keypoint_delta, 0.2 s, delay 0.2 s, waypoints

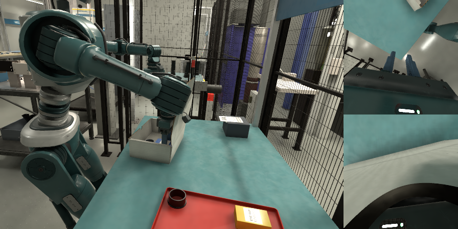R -1 417 794, -1 100 0, -27 0 -96, 61. L -87 260 1091, 1 100 1, -96 1 -27, 30. Base. Camera 442, 2 34 94, 100 -5 0

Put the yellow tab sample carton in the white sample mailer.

R500493500500499500500499500 L500500500 B500500500
